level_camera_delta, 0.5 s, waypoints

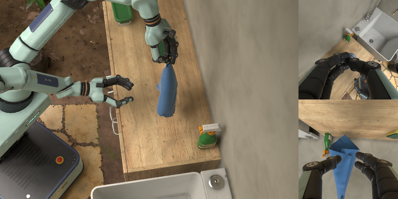R -76 1494 771, 94 32 8, -10 2 100, 39, tips 0 -31 177, 15 30 178, -15 31 178. L 83 1231 774, 32 89 -32, -57 -9 -82, 0, tips 0 1 172, 15 -6 176, -15 -3 175. Camera 2509, 1 90 44, 100 -1 0

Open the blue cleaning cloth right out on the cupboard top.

R500500500500500500499t500500500i500500500m500500500 L505499518489463511500t500483489i500518490m500515492
